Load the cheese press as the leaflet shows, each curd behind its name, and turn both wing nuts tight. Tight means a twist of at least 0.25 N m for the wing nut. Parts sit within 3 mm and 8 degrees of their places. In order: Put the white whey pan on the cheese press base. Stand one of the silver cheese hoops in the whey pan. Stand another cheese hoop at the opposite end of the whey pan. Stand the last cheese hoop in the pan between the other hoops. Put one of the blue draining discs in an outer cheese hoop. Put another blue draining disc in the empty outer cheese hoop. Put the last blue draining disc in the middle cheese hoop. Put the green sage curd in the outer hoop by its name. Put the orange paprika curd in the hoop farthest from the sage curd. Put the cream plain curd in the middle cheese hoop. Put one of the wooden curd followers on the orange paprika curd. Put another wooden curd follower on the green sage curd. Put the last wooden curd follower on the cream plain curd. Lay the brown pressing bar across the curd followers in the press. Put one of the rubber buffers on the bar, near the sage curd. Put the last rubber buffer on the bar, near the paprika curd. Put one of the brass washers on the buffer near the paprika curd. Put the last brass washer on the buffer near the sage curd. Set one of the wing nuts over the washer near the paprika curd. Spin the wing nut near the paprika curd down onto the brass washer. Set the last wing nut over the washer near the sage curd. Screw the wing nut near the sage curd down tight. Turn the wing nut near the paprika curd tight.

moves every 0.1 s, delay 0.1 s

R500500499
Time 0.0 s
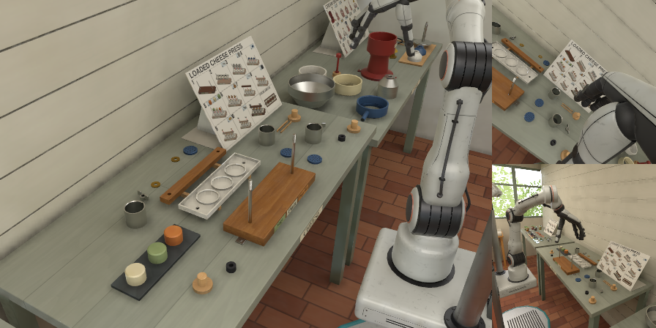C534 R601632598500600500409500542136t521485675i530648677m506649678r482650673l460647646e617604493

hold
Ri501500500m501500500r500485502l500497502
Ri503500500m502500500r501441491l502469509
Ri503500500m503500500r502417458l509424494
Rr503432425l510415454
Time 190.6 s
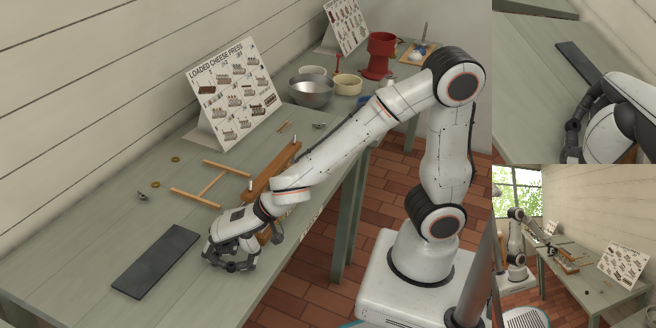C534 R490733475499600500401499515008t525545654i525585656m509563590r486559580l469559573e605604481

R502462507500501501500m500501499r500502499
R504454510500502500500
R505450511
R504450512500502499500
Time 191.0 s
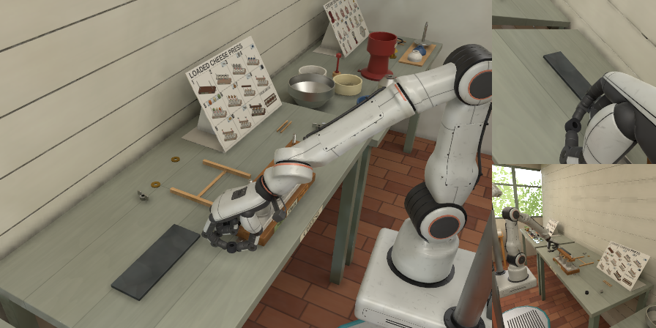C534 R491716478497600500402497517009t525545654i525585656m509564589r486561580l469559572e616603482

R504451513500502499500
R504450514500502499500
R505451517500502499500
R507454521500502499500
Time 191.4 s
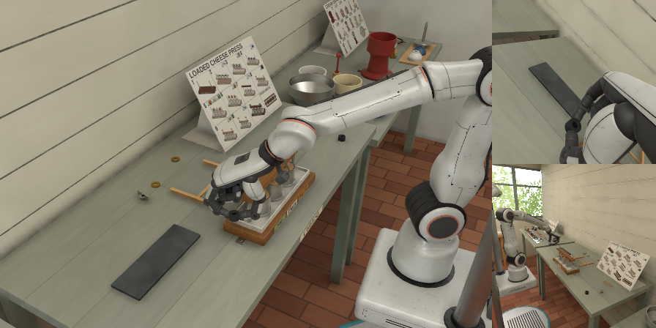C534 R493694484497600500402497520009t525545654i525585656m509564589r486561580l469559572e627604482

R511468532500503499500
R514484543501504499500
R515499547501504499500
R515505545500504500500
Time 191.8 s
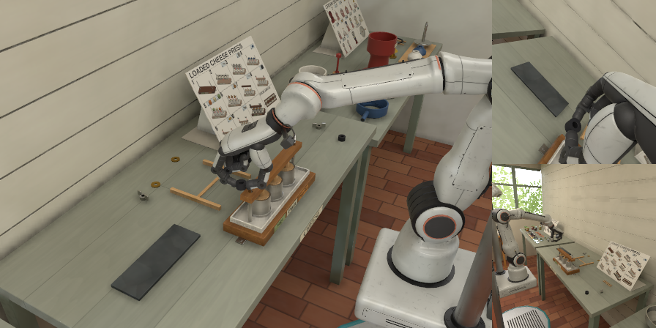C534 R497683496498600500403498524009t525545654i525585656m509564589r486561580l469559572e634605480

R513507537
R509506527501502499500
R505504515
R502502506
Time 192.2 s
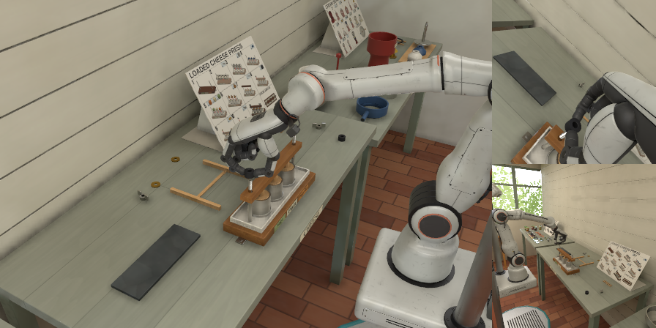C534 R503686512498600499404498528009t525545654i525585656m509564589r486561580l469559572e634605476

hold
hold
hold
hold
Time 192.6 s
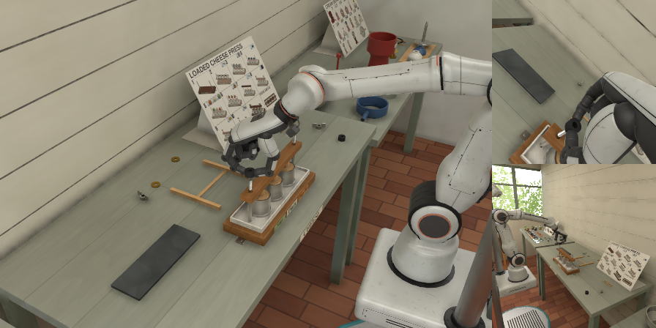C534 R503686512498600500404498528009t525545654i525585656m509564589r486561580l469559572e634605476

R501501500
R501503500501500501500
R501505500
R501505500
R501505500500500501500
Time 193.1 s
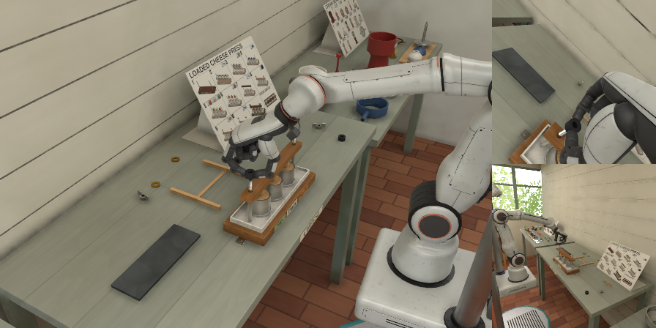C534 R503687512498600501404498528009t525545654i525585656m509564589r486561580l469559572e635605476

R501505500
R501505501
R501505501
R501506500
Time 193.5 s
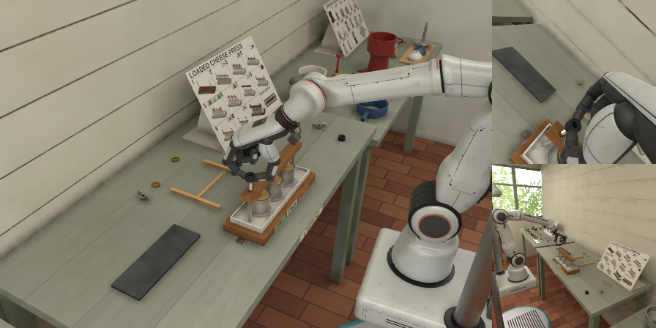C534 R503690512497600501404497528009t525545654i525585656m509564589r486561580l469559572e635605476

R500505500
R500505500
R501505500
R501506500
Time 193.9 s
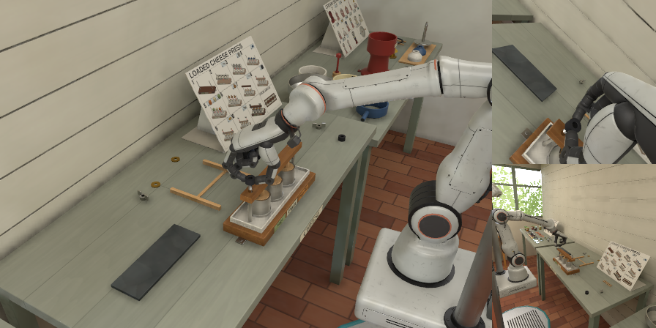C534 R503692512497600501404497528009t525545654i525585656m509564589r486561580l469559572e634605476

R500505501
R500505501
R501505500
R501505500
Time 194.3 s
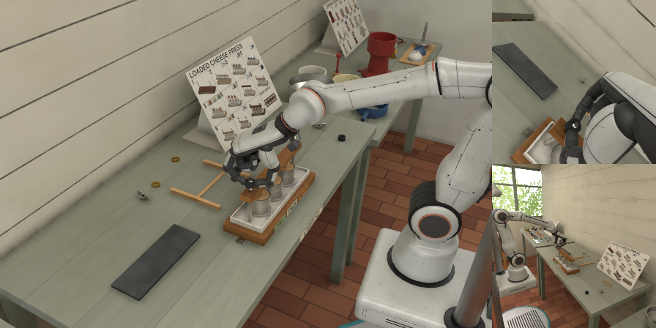C534 R503695512497600501404497528009t525545654i525585656m509564589r486561580l469559572e633605476

R501505500
R501506501
R500506501
R500505500
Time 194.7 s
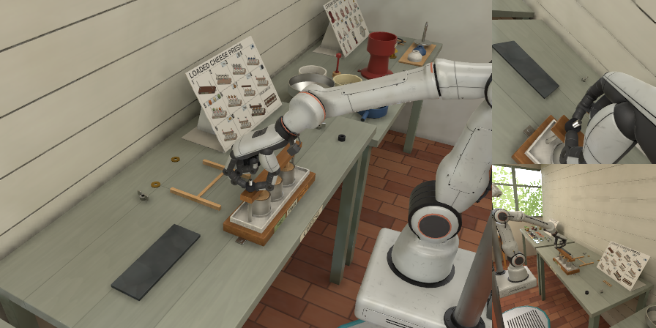C534 R503697512497600501404497528009t525545654i525585656m509564589r486561580l469559572e633605476

R501504500
R501503500
hold
hold
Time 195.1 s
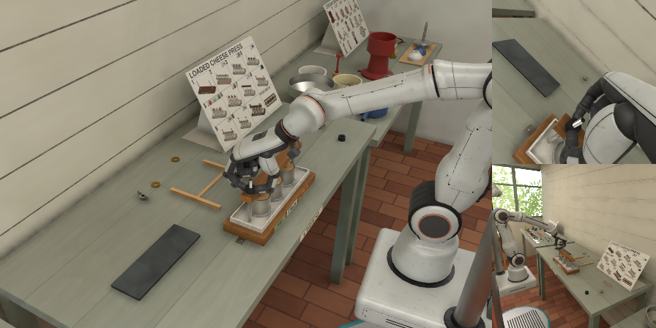C534 R503699512497600501404497528009t525545654i525585656m509564589r486561580l469559572e632605477

Rt501504499i501496498
Rt500501500i500499500
Rt500499500i500501500
Ri500501500
Rt500498500i500502500
Rt500497500i500502500
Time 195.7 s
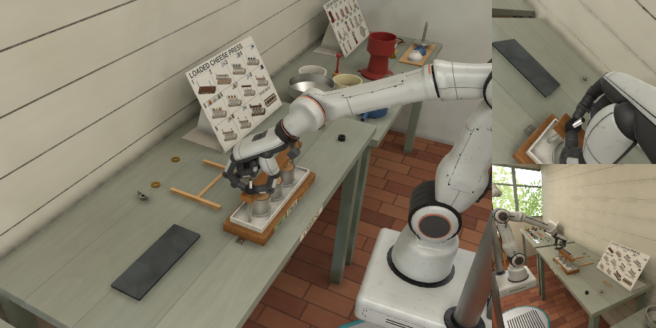C534 R503699512497600501404497528011t525543654i525586656m509564589r486561580l469559572e632605477

Rt500493501i499507500m500499502r500499502l500499502
Rt499490502i498511500m500499508r500500505
Rt499490502i498511500m500497511r500499506l501497507
Ri500504500m500498510r500499504l501499504
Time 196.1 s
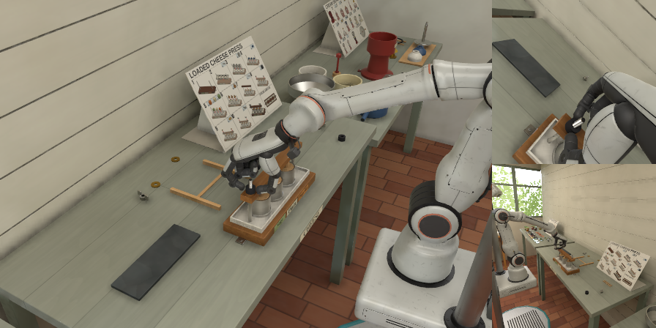C534 R503699512497600501404497528019t524538654i524594656m509563592r486561582l468558574e632605477

R501499502t500501499i500499500m499500507r500495506l502497505
R505492507500502500500t500504499m499501505r500497505l501498504
R510484514500503500500t500505499r500499506l501498504
R518481526500505500500r500500503
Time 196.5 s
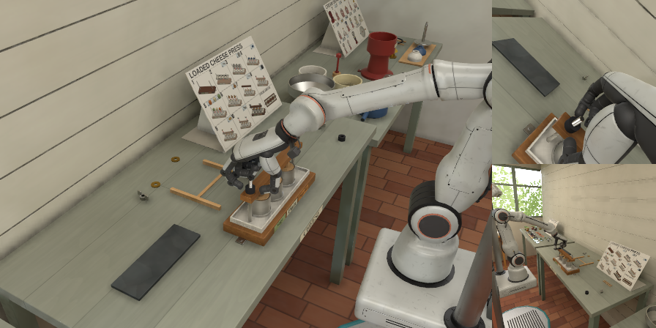C534 R504699513497600501404497529024t524534655i524597656m509562604r486557589l470555580e633605476

R525484537500506500500r500500503l500501502
R528485543500507500500
R529486543501508499500
R529486543501508499500l501501501
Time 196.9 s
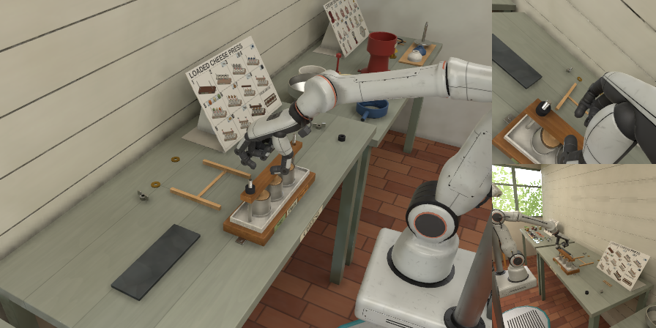C534 R514691528496600500407496537021t524537655i524597656m508562605r486557594l470555584e637606470

R530488544501508499500
R530490544501508498500
R530492544501508498500
R531494546501508498500
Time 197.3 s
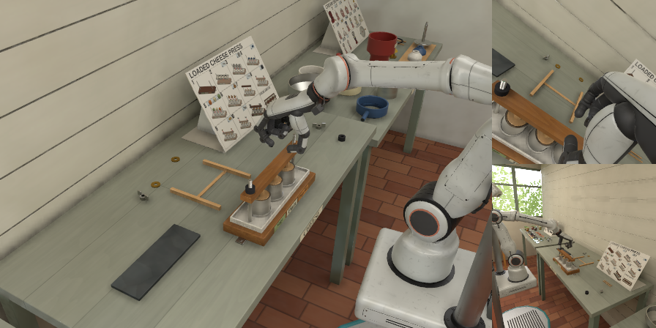C534 R527686546496600501412496548021t524537655i524597656m508562605r486557594l470556584e635607464

R531497546500508499500
R531499545500508499500
R531500546501508498500
R531500546501508498500
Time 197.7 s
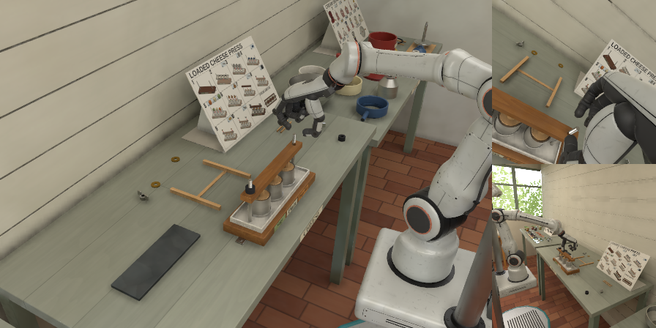C534 R540684565496600500418497558021t524537655i524597656m508562605r486557594l470556584e627606464

R531501546501509499500
R531502545501509499500
R531505545501508498500
R530511544501508498500
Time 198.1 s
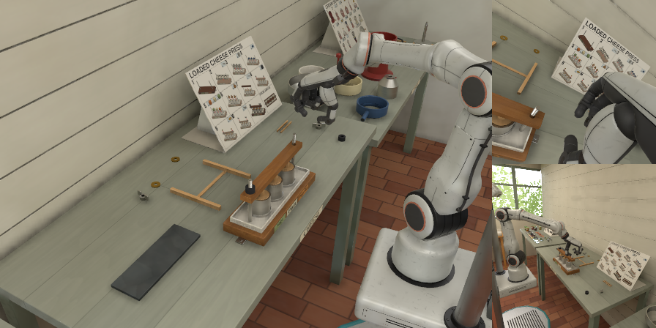C534 R553684585497600501426497567021t524537655i524597656m508562605r486557594l470556584e620604470

R529517543501508499500
R528523540502508499500
R526528537502508499500
R525533535501508499500
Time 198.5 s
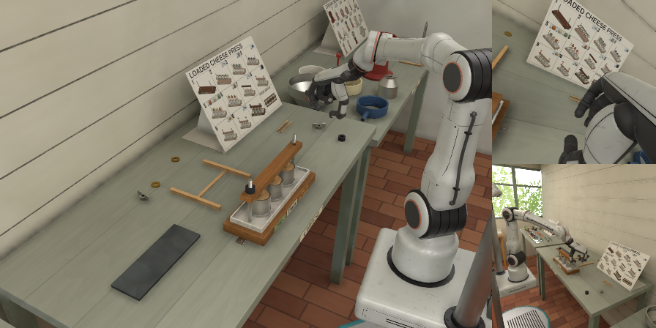C534 R566691603498600501434498575021t524537655i524597656m508562605r486557594l470556584e615603483

R524535534501507499500
R523535534501507499500
R523535534502507499500
R522534532502507500500
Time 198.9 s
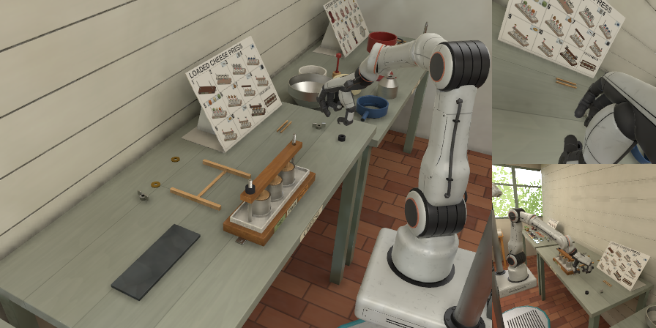C534 R577705618499600500443499582021t524537655i524597656m508562605r486557594l470556584e613604498

R522533530501507500500
R518527525501506499500
R513520519502504499500
R506510510
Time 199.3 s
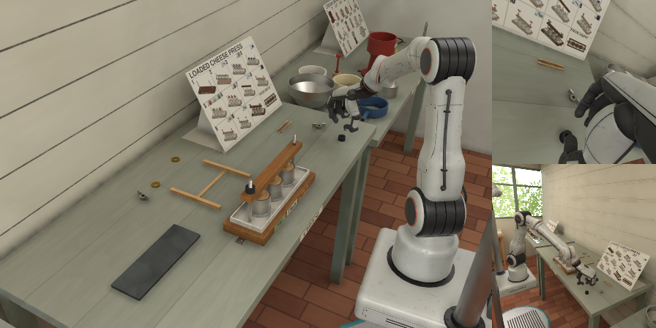C534 R586719631499600500451500587021t524537655i524597656m508562605r486557594l470556584e613608512

hold
R500500499501501500500
hold
R500501499
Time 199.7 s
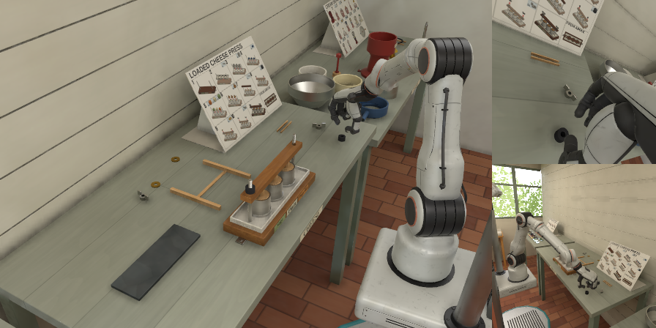C534 R588722634499600501452498588021t524537655i524597656m508562605r486557594l470556584e613609515

R501508498
R502517497
R502522497
R500521498
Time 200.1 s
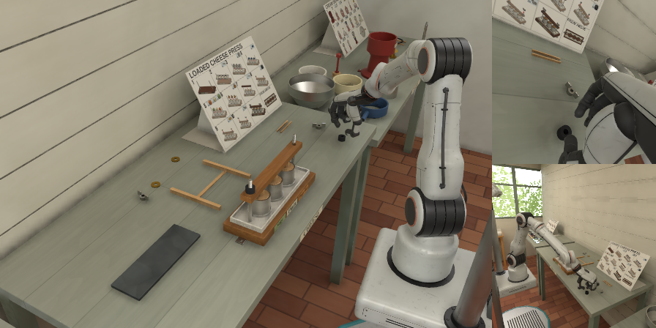C534 R588726633499600501452498588021t524537655i524597656m508562605r486557594l470556584e613610516

R500516499
R500511499
R500504500
hold
